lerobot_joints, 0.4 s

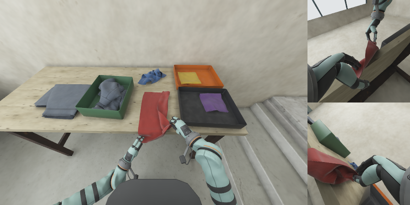R joints -7 7 -17 136 30 -50 -1, 412 -93 863, 57 29 -77, 68 36 64, 0, tips 12 34 102, 17 46 104, 3 47 104. L joints 4 33 -55 99 -116 -55 160, 364 67 754, 82 -47 -34, -29 17 -94, 43, tips 13 -11 105, 18 -68 105, 4 -67 105. Torso joints 207. Base. Head 0 40. Camera 163 0 1327, 65 0 -76, 0 -100 0
{"right_j1.pos": -7.1, "right_j2.pos": 6.9, "right_j3.pos": -17.0, "right_j4.pos": 136.4, "right_j5.pos": 30.3, "right_j6.pos": -49.6, "right_j7.pos": -0.9, "right_grip.pos": 0, "right_thumb_x.pos": 11.7, "right_thumb_y.pos": 34.0, "right_thumb_z.pos": 102.4, "right_index_x.pos": 17.1, "right_index_y.pos": 46.3, "right_index_z.pos": 104.1, "right_middle_x.pos": 3.3, "right_middle_y.pos": 47.0, "right_middle_z.pos": 104.3, "left_j1.pos": 3.5, "left_j2.pos": 33.3, "left_j3.pos": -55.0, "left_j4.pos": 99.1, "left_j5.pos": -116.1, "left_j6.pos": -54.5, "left_j7.pos": 159.9, "left_grip.pos": 54, "left_thumb_x.pos": 12.7, "left_thumb_y.pos": -11.4, "left_thumb_z.pos": 104.8, "left_index_x.pos": 17.7, "left_index_y.pos": -67.7, "left_index_z.pos": 105.4, "left_middle_x.pos": 3.7, "left_middle_y.pos": -67.2, "left_middle_z.pos": 105.3, "t1.pos": 206.6, "forward.pos": 0.0, "left.pos": 0.0, "turn_left.pos": 0.0, "pan.pos": 0.0, "tilt.pos": 40.0}

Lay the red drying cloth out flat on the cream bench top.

{"right_j1.pos": -7.1, "right_j2.pos": 7.0, "right_j3.pos": -17.1, "right_j4.pos": 136.4, "right_j5.pos": 30.3, "right_j6.pos": -49.6, "right_j7.pos": -0.9, "right_grip.pos": 0, "right_thumb_x.pos": 13.3, "right_thumb_y.pos": 39.5, "right_thumb_z.pos": 100.6, "right_index_x.pos": 16.9, "right_index_y.pos": 42.1, "right_index_z.pos": 102.5, "right_middle_x.pos": 3.4, "right_middle_y.pos": 46.2, "right_middle_z.pos": 104.4, "left_j1.pos": 4.2, "left_j2.pos": 32.6, "left_j3.pos": -54.2, "left_j4.pos": 101.0, "left_j5.pos": -115.0, "left_j6.pos": -51.5, "left_j7.pos": 156.8, "left_grip.pos": 54, "left_thumb_x.pos": 12.7, "left_thumb_y.pos": -11.3, "left_thumb_z.pos": 104.8, "left_index_x.pos": 17.8, "left_index_y.pos": -68.3, "left_index_z.pos": 105.4, "left_middle_x.pos": 3.7, "left_middle_y.pos": -66.8, "left_middle_z.pos": 105.3, "t1.pos": 206.6, "forward.pos": 0.0, "left.pos": -0.2, "turn_left.pos": 0.0, "pan.pos": 0.0, "tilt.pos": 40.0}
